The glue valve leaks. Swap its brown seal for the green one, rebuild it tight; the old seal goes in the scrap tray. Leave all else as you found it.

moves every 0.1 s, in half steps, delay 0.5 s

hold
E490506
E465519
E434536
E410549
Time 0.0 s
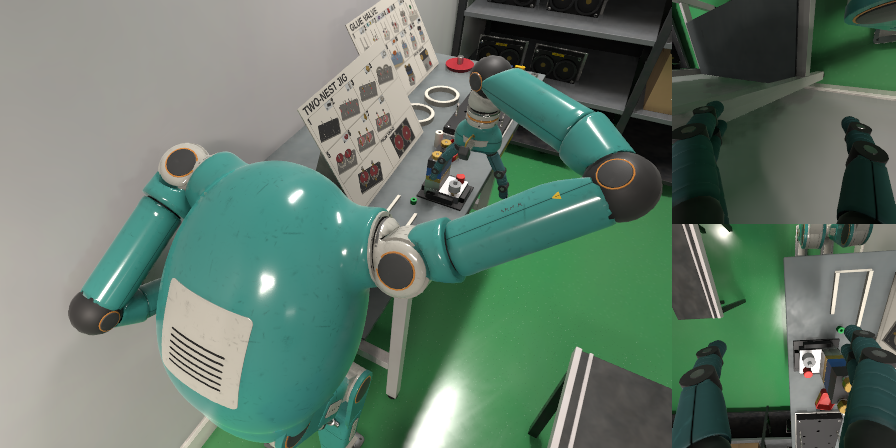C545 R566653436500600501414499552126t500425646i512574647m488574647e592600367 L429765458529582550453557433126t500575646i512426647m488426647e377678376

E406552
E424542
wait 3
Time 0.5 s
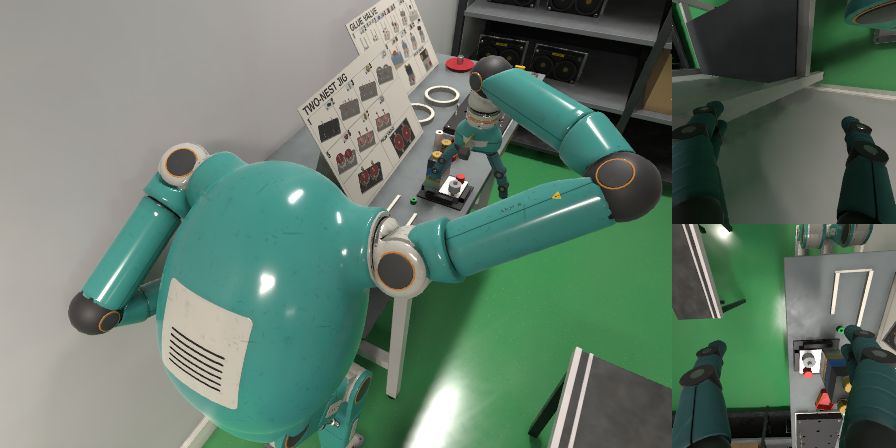C545 R566653436500600501414499552126t500425646i512574647m488574647e592600367 L429765458529582550453557433126t500575646i512426647m488426647e377678376

hold
hold
hold
hold
B498500500
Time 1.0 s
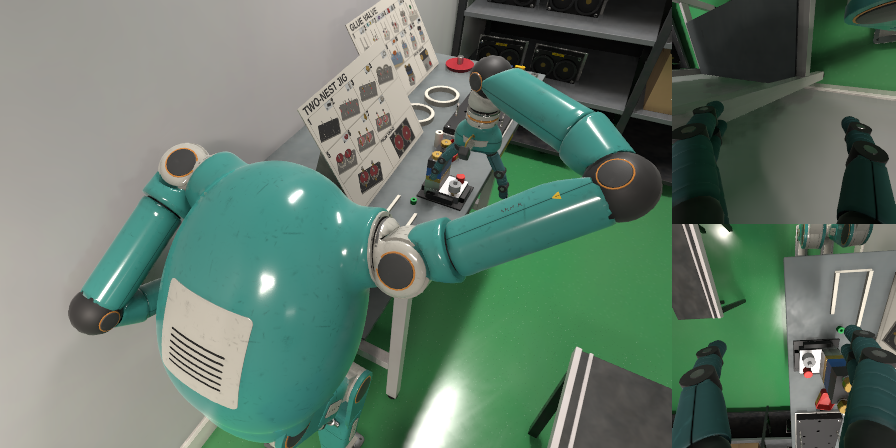C545 R566653436500600501414499552126t500425646i512574647m488574647e592600367 L429765458529582550453557433126t500575646i512426647m488426647e377678376

B492499500
B481498500
B469497500
B459496499
B451495499
B444494499
B439494500
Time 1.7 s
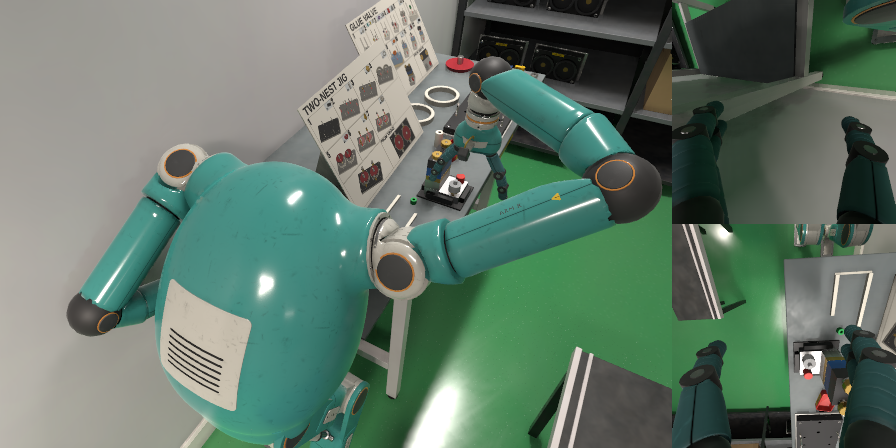C545 R564653433500600500414499552126t500425646i512574647m488574647e591600363 L428765455529582549453557433126t500575646i512426647m488426647e376678372

B436494500
B435494499
B437494499
B441494499
B445494499
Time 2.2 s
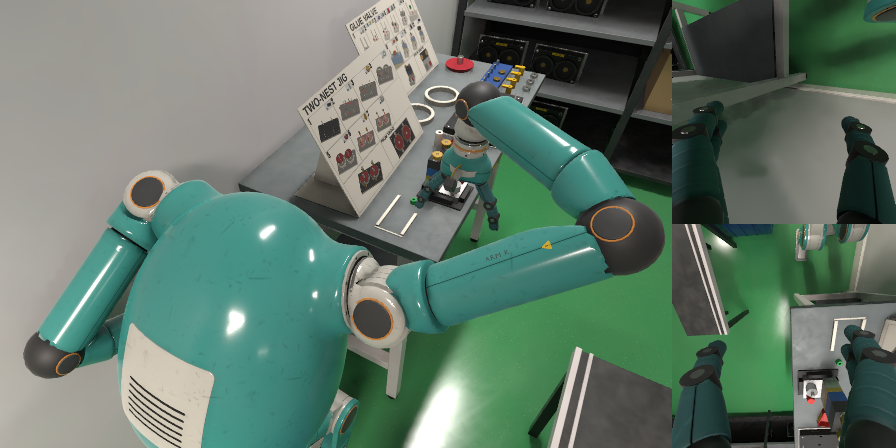C545 R554653410500600500415499552126t500425646i512574647m488574647e582600344 L418765433529582549453557433126t500575646i512426647m488426647e367678353

B452495499
B460496500
B470497500
B481498500
hold
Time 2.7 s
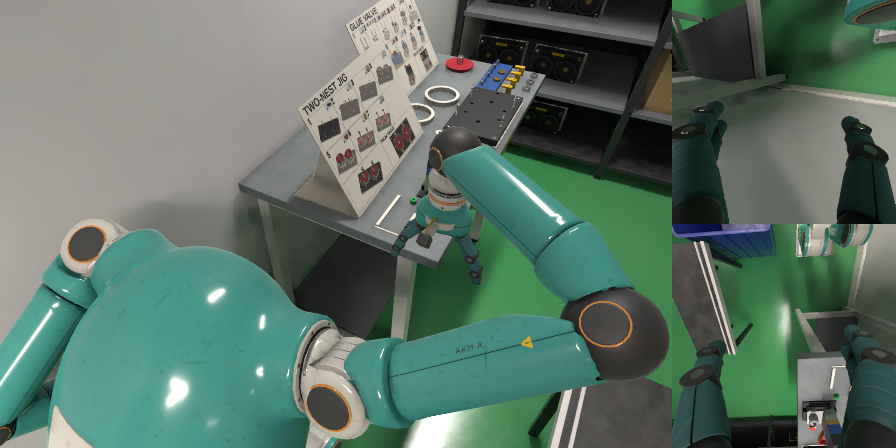C545 R538653376500600501415499552126t500425646i512574647m488574647e564600306 L402765399529582550452558433126t500575646i512426647m488426647e349678317

hold
hold
hold
hold
hold
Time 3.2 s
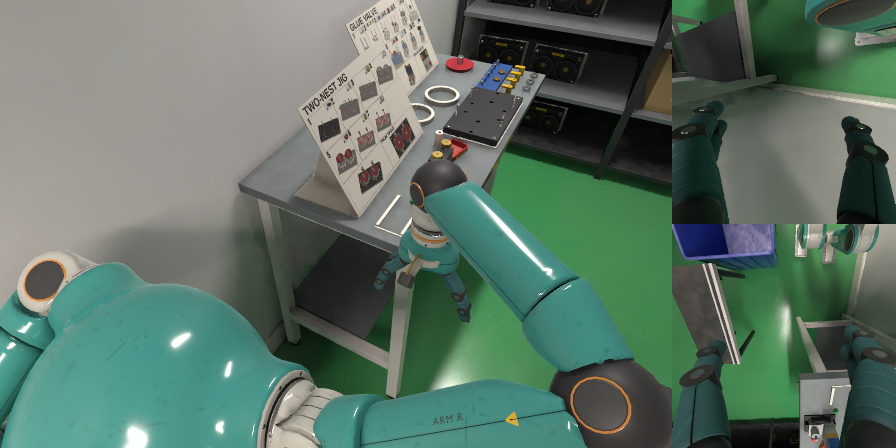C545 R531652362500600501415499552126t500425646i512574647m488574647e558600294 L395765386530582550453558434126t500575646i512426647m488426647e343678304

hold
hold
R500492500e495488496 L502492501e500496500
R499476497e490466492 L501480503e498486499
R498462499503500499500e484446490 L501466504503500499500e496474499
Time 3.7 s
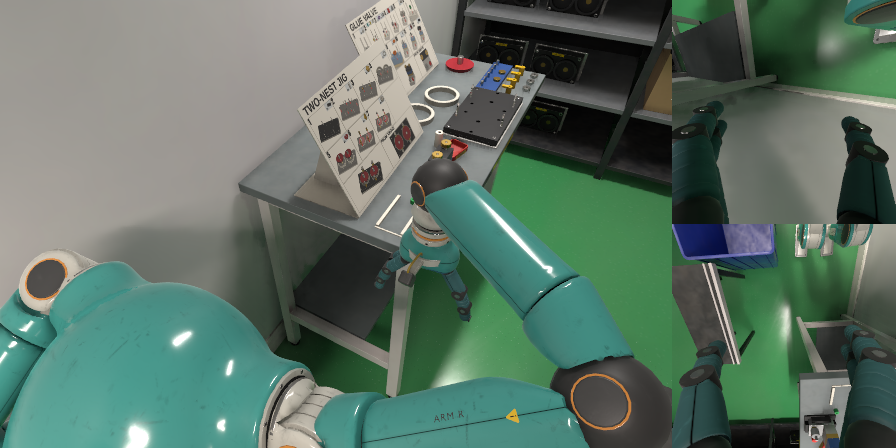C545 R532653363500600501415499552126t500425646i512574647m488574647e558600294 L396765386529582549452557433126t500575646i512426647m488426647e343678304

R500452500e479434489 L501454504e494466498
R501442498e476432490 L503444503e493462496
R499446497e478434490 L501448503500500500500e495466496
R498456499501500498500e478436490 L501458503e495470496
R500462500e477438492 L502462501e495474496
R500460500e477440492 L502462501501500498500e495474496
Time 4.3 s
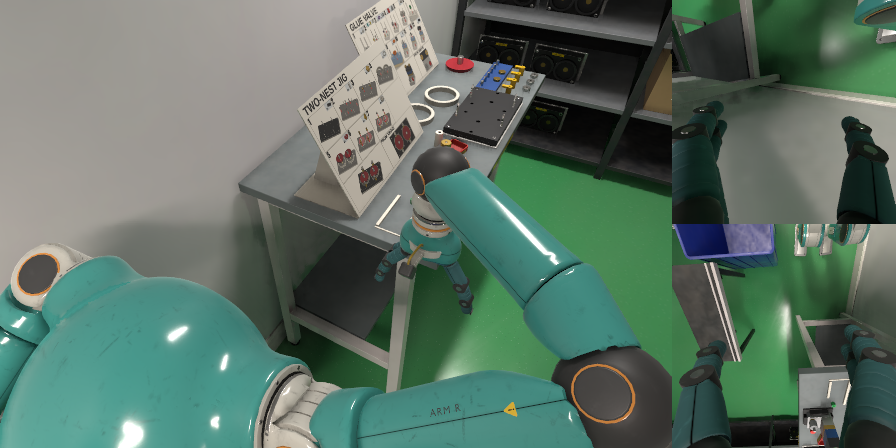C545 R532646363500600502415499552126t500425646i512574647m488574647e556593292 L396759387530581550453559434126t500575646i512426647m488426647e343675304

R501462498e477440492 L502462501e495476496
R498462499502500501500e475438492 L500464500e493478496
R498464499e470434494 L498464499e493480496
R499468502e468434500 L497466497e491482495
R501478503497500501500e466436506 L496472492497500501500e491486495
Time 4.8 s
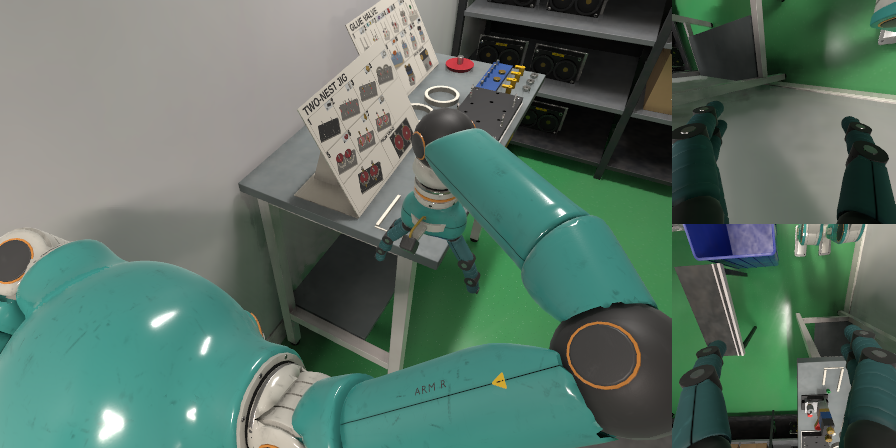C545 R532633362501600502415500552126t500425646i512574647m488574647e550575290 L397745388530581551453559434126t500575646i512426647m488426647e341666303

R503494505e475454513 L495486490497500503500e493494496
R503506505497500501500 L494500492497500503500
hold
hold
hold
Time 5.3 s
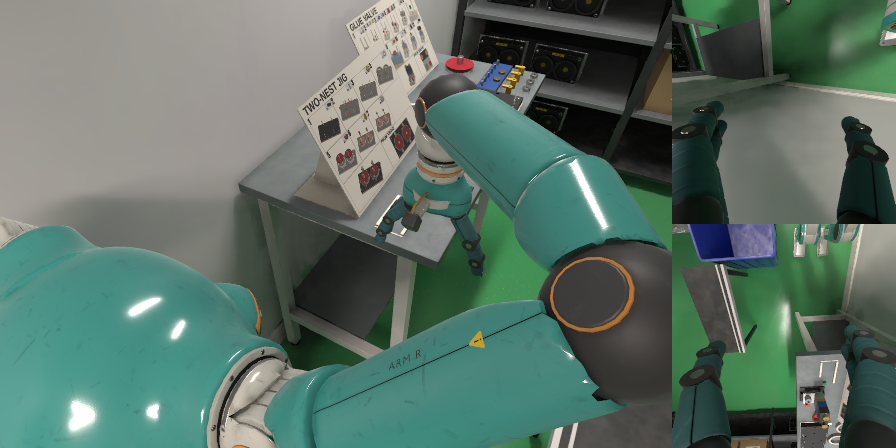C545 R531622362501600502415499552126t500425646i512574647m488574647e540554288 L396735387531581551453559434126t500575646i512426647m488426647e339659301

hold
E507498
E530491
E560482
E584474
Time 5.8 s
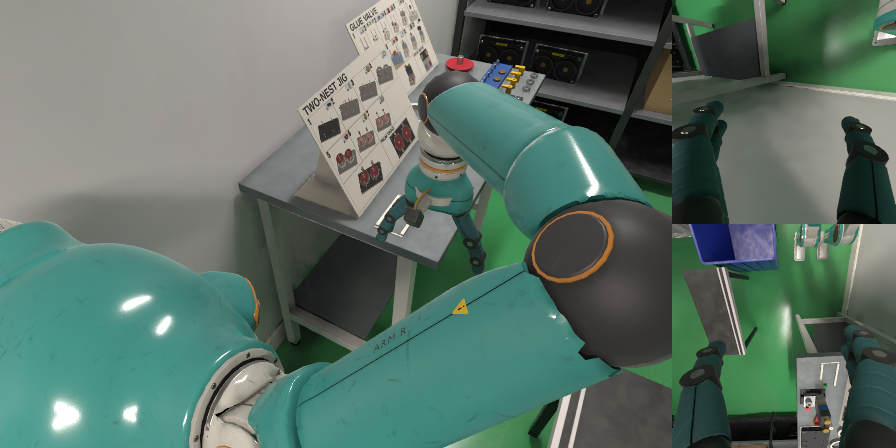C545 R532623363500600501415500552126t500425646i512574647m488574647e539552290 L396735386529582549452557433126t500575646i512426647m488426647e338659300

E589473
E572478
hold
hold
hold
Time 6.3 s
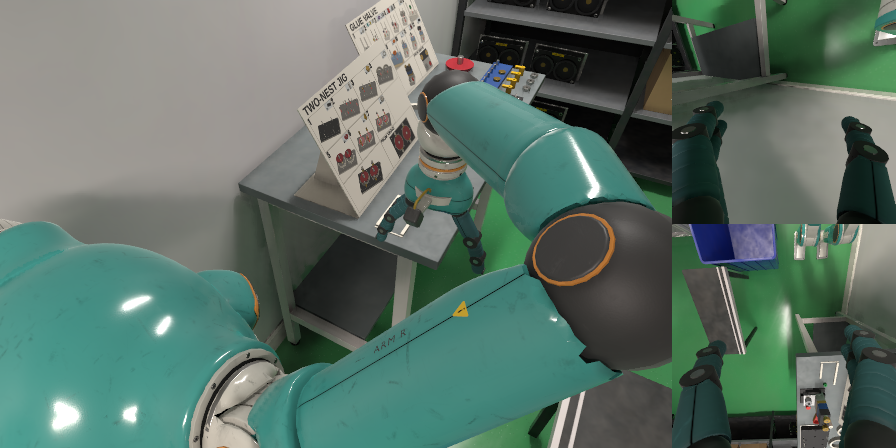C545 R532623363500600501415500552126t500425646i512574647m488574647e539552290 L396735386529582550452558433126t500575646i512426647m488426647e338659301

R500500500
hold
hold
hold
hold
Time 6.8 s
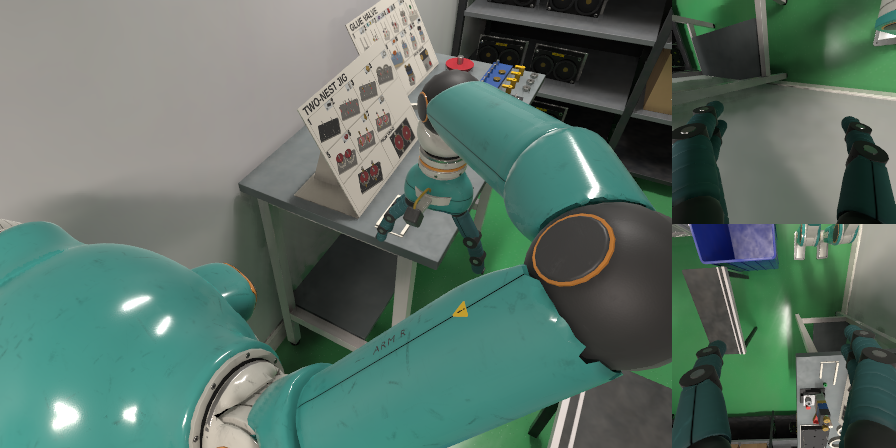C545 R532623363500600501415500552126t500425646i512574647m488574647e539552290 L396735386529582550452558434126t500575646i512426647m488426647e338659301

L508502503501502499500
L520504508503504497500
L534504514506506494500
L550506518508510491500
L564508524513514490500
L578508529514518489500e507540541
L593504531517520486500e512546554
L606500529520524486500e517548556
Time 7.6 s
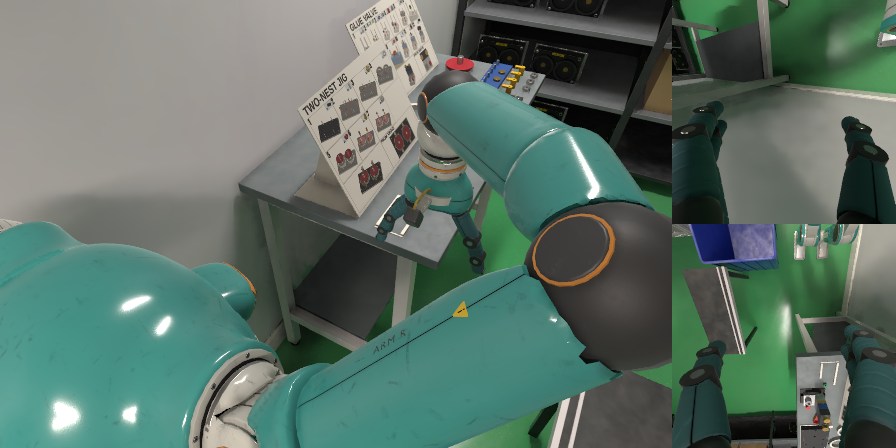C545 R532623363500600501415500552126t500425646i512574647m488574647e539552290 L400735388533580551452560436126t500575646i512426647m488426647e339661302

L619492531523526483500e523550562
L626490523525530483500e529550571
L634482521528534483500e533550578
L640476515530536481500e540548587
L640472506532538481500e543542590
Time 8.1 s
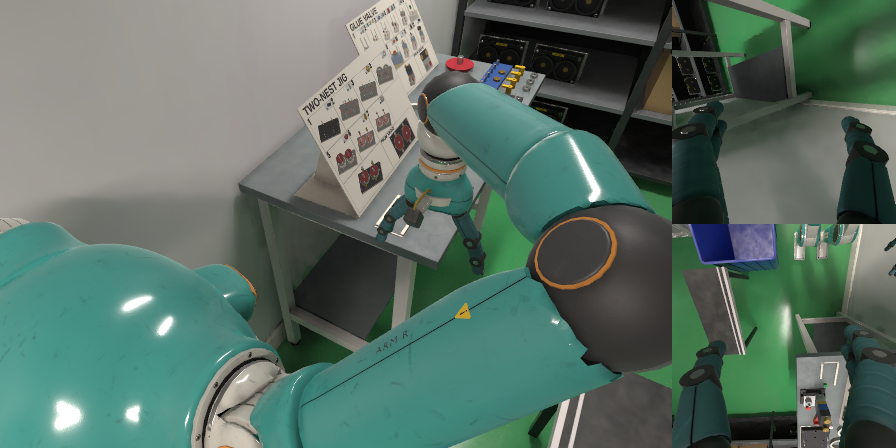C545 R532623363500600501415500552126t500425646i512574647m488574647e539553290 L420736395548569554450573452126t500575646i512426647m488426647e342670311

L639462499534540480500
L634462489534542483500
L627460482535542484500
L620460475538544484500
L609462470540544486500
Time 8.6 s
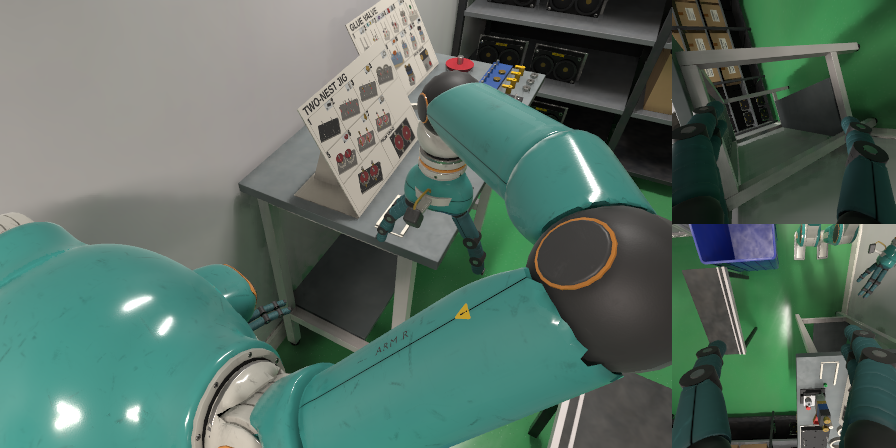C545 R532623363500600501415500552126t500425646i512574647m488574647e539553290 L457731400574545550454588489126t500575646i512426647m488426647e351684331

L596466468538542487500
L582472468537542488500
L569476470537540491500
L558480473535538493500
L548486477534534494500e551478565
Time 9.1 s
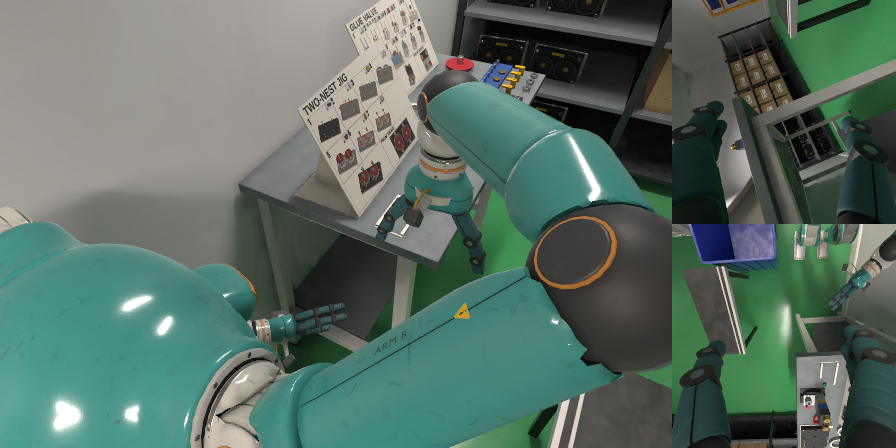C545 R532623363500600501415500552126t500425646i512574647m488574647e539552290 L496719394596515524476588540126t500575646i512426647m488426647e370691361

L538490481530532496500e548478556
L530492484525528497500
L523496491524524498500
L518498496521520498500
L514498497517516500500
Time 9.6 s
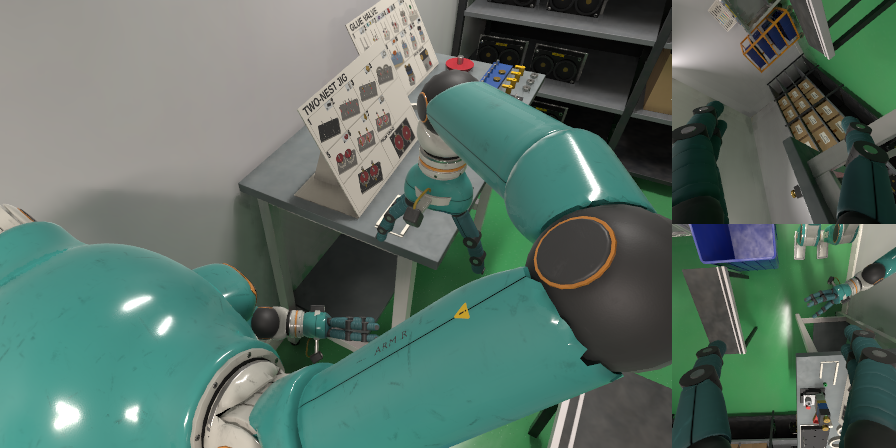C545 R532623363500600501415500552126t500425646i512574647m488574647e539552290 L514713386600504491504569572126t500575646i512426647m488426647e385687383

L510498499511512500500
L506498500508508500500
hold
hold
L500500500500500500500
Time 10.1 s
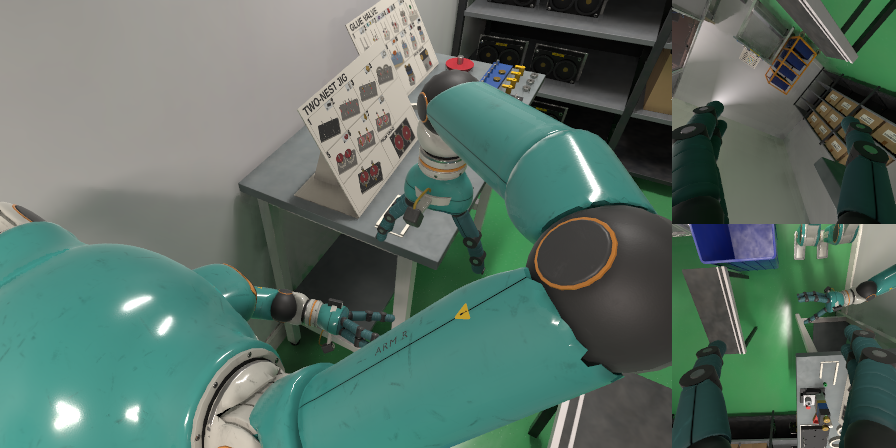C545 R532623363500600501415500552126t500425646i512574647m488574647e539552290 L520712383596506472521554582126t500575646i512426647m488426647e394682392

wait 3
L501496499501502499500
L504488499507508496500
L507478499513512496500
L508472497517516494500
L507466496520520491500
L507460496524524490500
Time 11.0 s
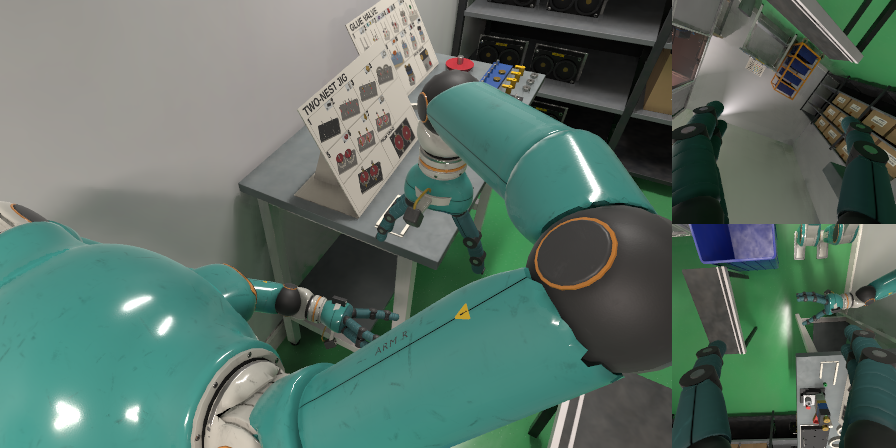C545 R532623363500600501415500552126t500425646i512574647m488574647e539552290 L521712383594507468525549583126t500575646i512426647m488426647e396680396

L507454496530530490500
L504452496534534491500
L500452500537536491500
L496452501540538491500e536428555
L490452507542540491500e536416555
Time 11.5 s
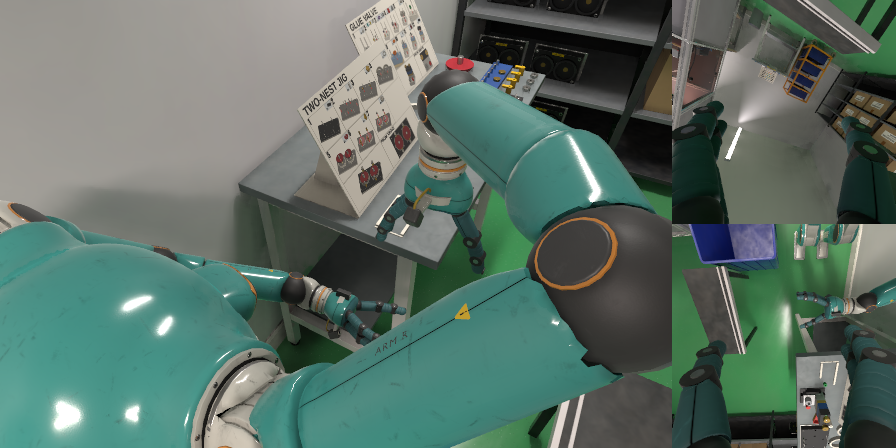C545 R532623363500600501415500552126t500425646i512574647m488574647e539552290 L522706382590507457538537585126t500575646i512426647m488426647e400676401

L486452514545542494500
L482452524548542497500
L476454533550540501500
L472452543551540503500
L472448551551538505500e530386527
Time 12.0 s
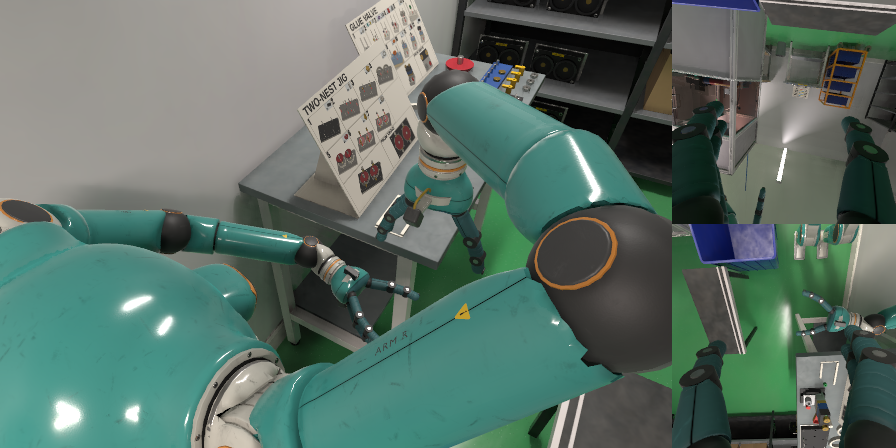C545 R532623363500600501415500552126t500425646i512574647m488574647e539552290 L522693381574518435565506575126t500575646i512426647m488426647e408660415

L469444560551536508500e526380520
L466438568550532510500e518382513
L466432571548528511500
L465424572550526512500
L464422574548522514500e503394492
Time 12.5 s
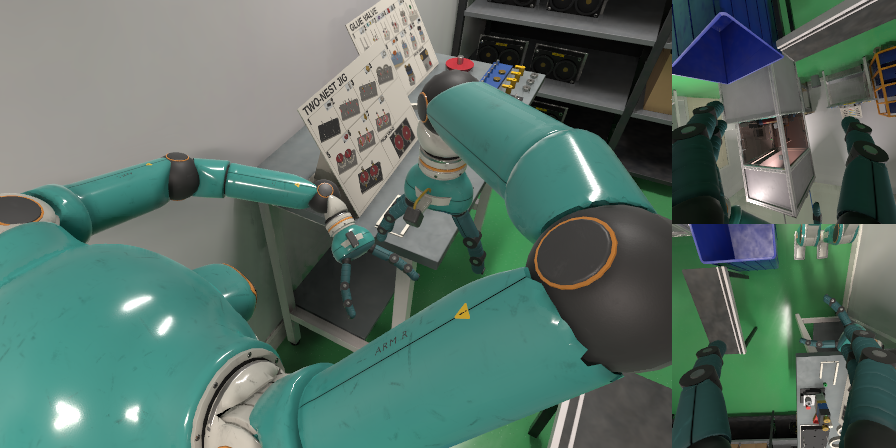C545 R532623363500600501415500552126t500425646i512574647m488574647e539552290 L516681388546550427589477540126t500575646i512426647m488426647e416634427

L465418569542516514500e500400486
L465416564540512514500e496408482
L466416557537510511500e494418480
L468422552534508511500e491428480
L471428544528506511500e494438480
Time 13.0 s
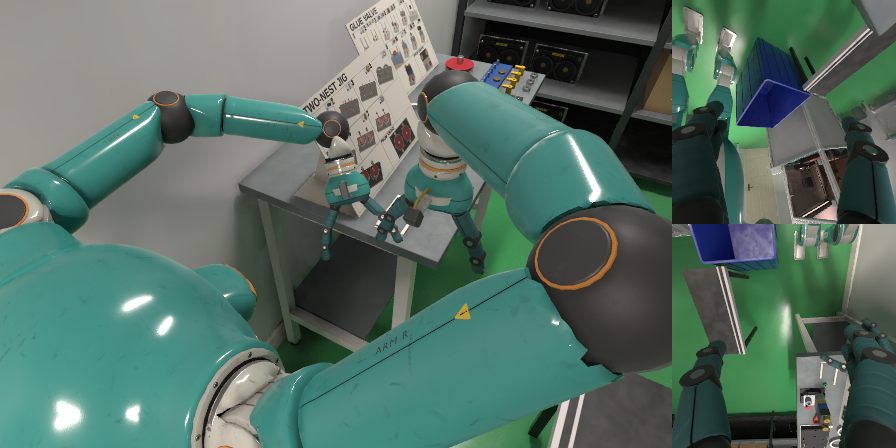C545 R532623363500600501415500552126t500425646i512574647m488574647e539552290 L506664407521584449597476501126t500575646i512426647m488426647e420603430

L473436535524502510500
L478444528520502508500
L480458520514502506500
L487470513510500504500
R500500500 L493484507506500503500
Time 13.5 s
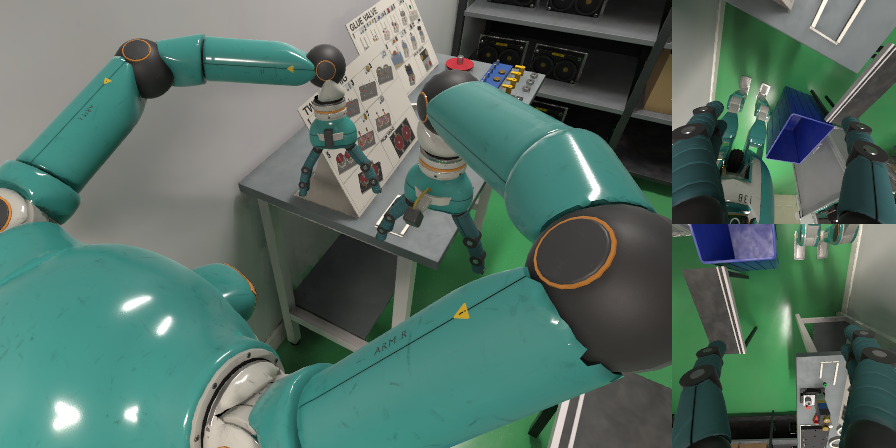C545 R532623363500600501415500552126t500425646i512574647m488574647e539552290 L496642425507598482598490484126t500575646i512426647m488426647e419579426

L499496501
hold
hold
hold
R503498500500502500500
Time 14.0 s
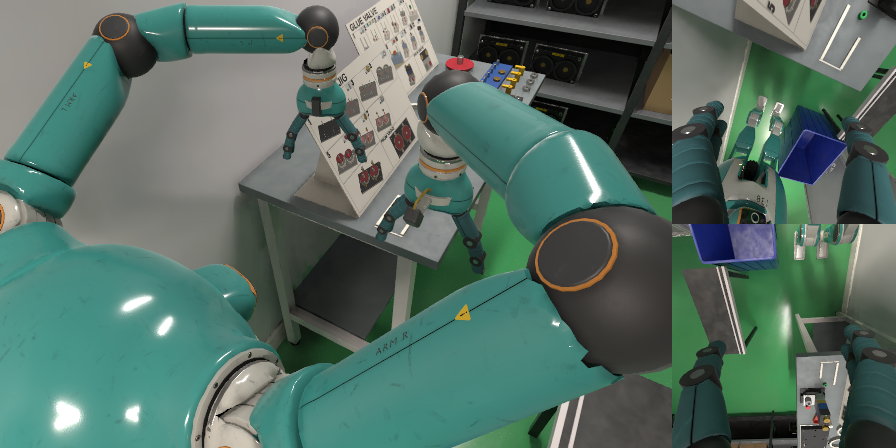C545 R532623363500600501415500552126t500425646i512574647m488574647e539552290 L490628433500600498598500482126t500575646i512426647m488426647e416569422

R507494499501504501500
R516490496503508500500e499498487
R523486494506514500500
R528482491508520500500
R535480487510524499500
R542476486510526499500e505510463
R545474483510530501500e505512460
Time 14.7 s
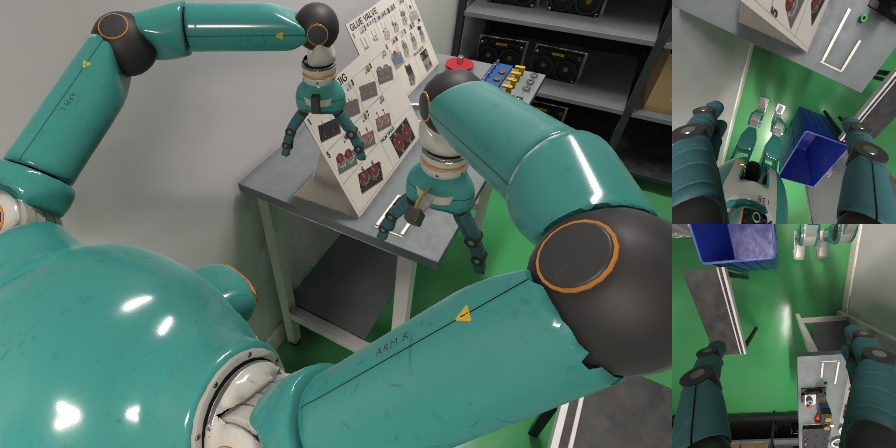C545 R532622363500600501416499553126t500425646i512574647m488574647e540553289 L490628433499600499598500481126t500575646i512426647m488426647e417568422

R548474480513534504500e510520456
R551476477514536506500e514526452
R552478476516538507500e517532455
R552482476516540510500e518538456
R552492476513540513500e521546462 L500504500500500500500
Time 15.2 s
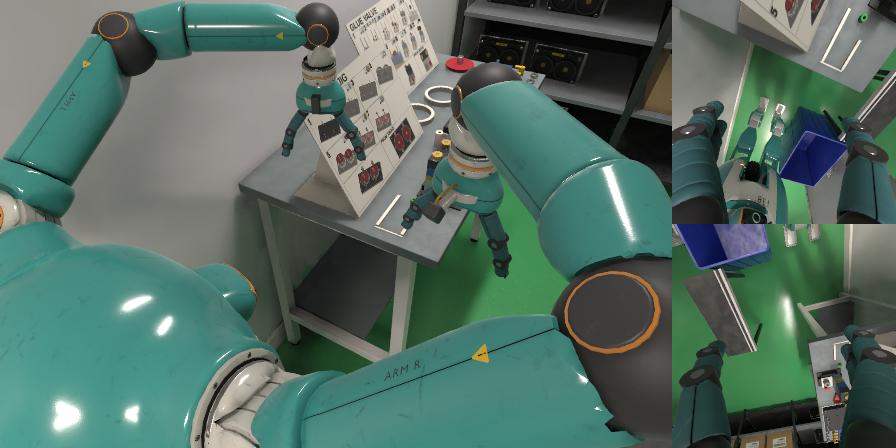C545 R541617360501600509427495568126t500425646i512574647m488574647e541555281 L490628433499600499598500481126t500575646i512426647m488426647e417568422

R548496480513540515500e524552465
R544504484513540518500e527558470
R540510488511538523500e530560481 L500498500
R534518497509536525500e531564494
R527524507506534525500e534566503
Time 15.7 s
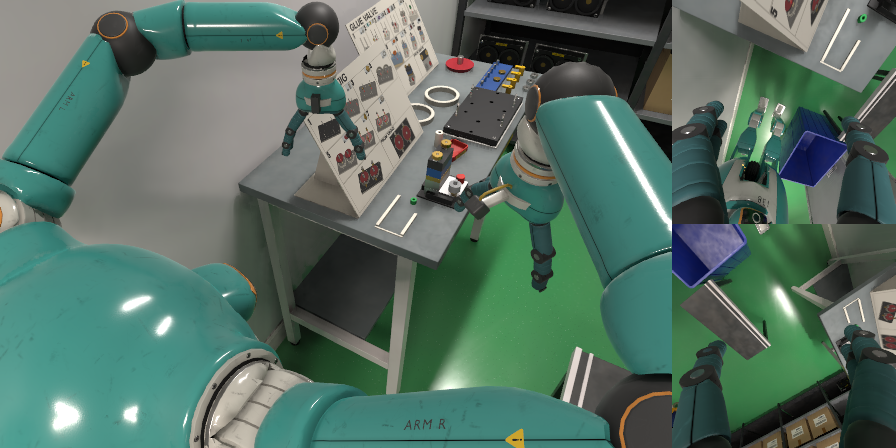C545 R555611354499597522456480587126t500425646i512574647m488574647e545563268 L490628433499600499598500481126t500575646i512426647m488426647e417568422

R517530520503530525500e534566517
R509530534502528527500e534564528
R499534541499524527500e534560542
R489530551496520524500e531556554 Le501498499
R481530559493518524500e529548565 L500502500
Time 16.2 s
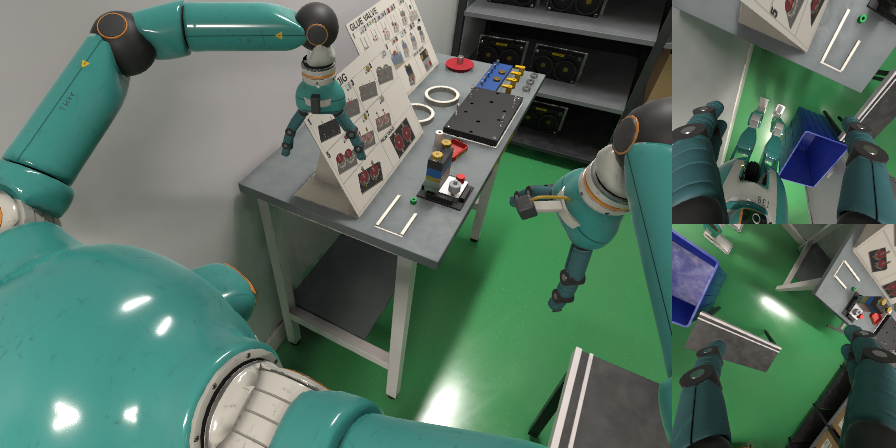C545 R566613351490593535495465593126t500425646i512574647m488574647e553579262 L490627433500600499598500481126t500575646i512426647m488426647e416568422

R473524567490514521500e523536573
R468522567486514517500e519528581
R468522564480516511500e512514579
R471526561476516507500e507506581
R471514558479516502500e502496578
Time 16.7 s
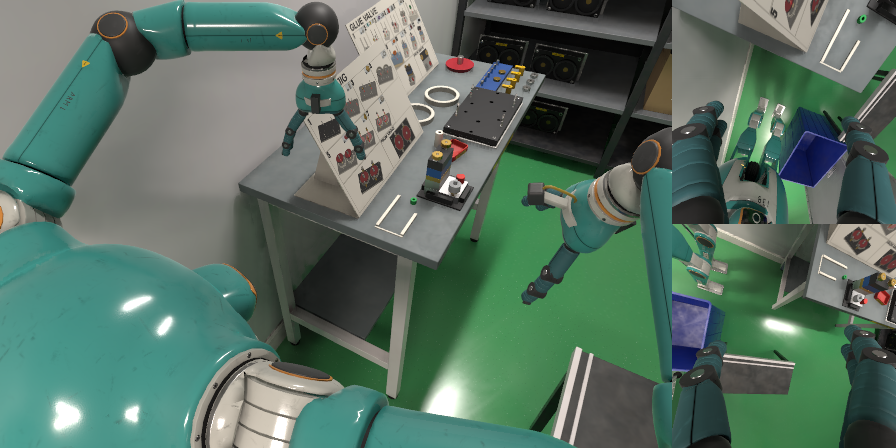C545 R566621361476589538526468591126t500425646i512574647m488574647e562596272 L490628433500600499598500481126t500575646i512426647m488426647e416568422

R468514555477516497500e498492576
R466508551477516494500e493482575
R466506548480516492500e489478571
R471498544482516487500e485474564
R473494538483514486500e482472561
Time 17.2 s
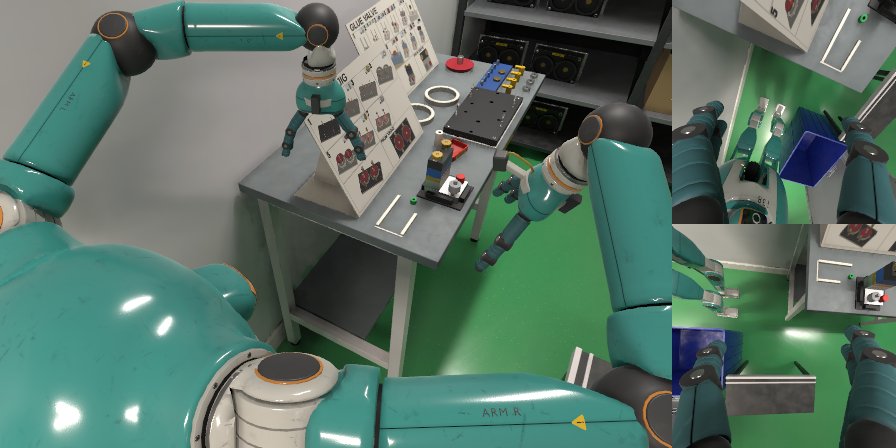C545 R557628381469592526544490589126t500425646i512574647m488574647e567602298 L490628433500600499598500481126t500575646i512426647m488426647e417568422

R475496534486512486500e482474555
R478494528487512485500e482472547
R482490524490512484500e480472540
R485490521493510484500e482476533
R489490517496508487500e485478527
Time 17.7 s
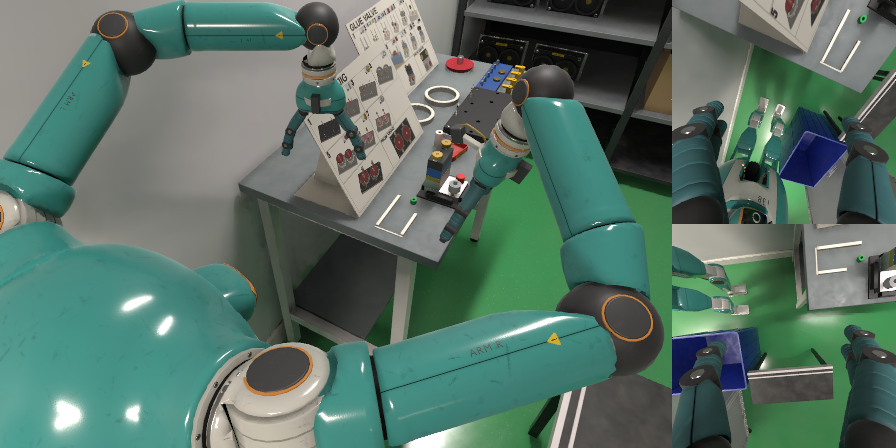C545 R549629392478597512556502583126t500425646i512574647m488574647e564598314 L490627433500600499598500481126t500575646i512426647m488426647e416568422

R490494513496508490500e487484521
R494492509496506493500e490486516
R496496504497502494500
R497500503
hold
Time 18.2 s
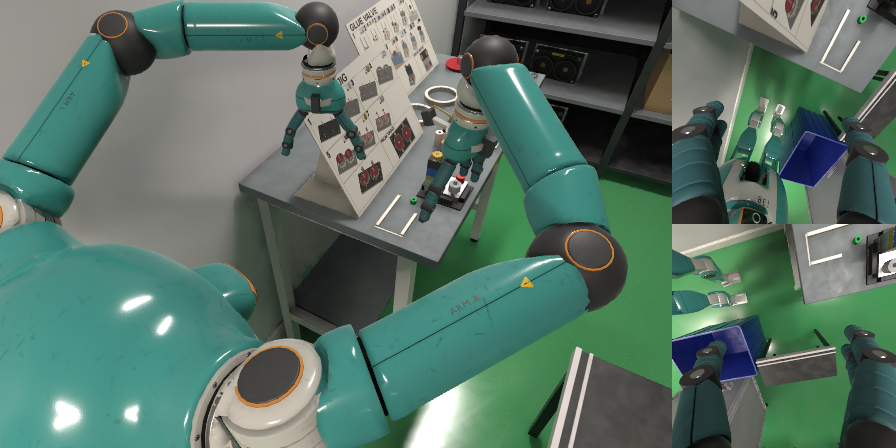C545 R543627400495600502566502575126t500425646i512574647m488574647e558589328 L490627433500600499598500481126t500575646i512426647m488426647e417568422

hold
hold
B501500500
B506501496
B516503488
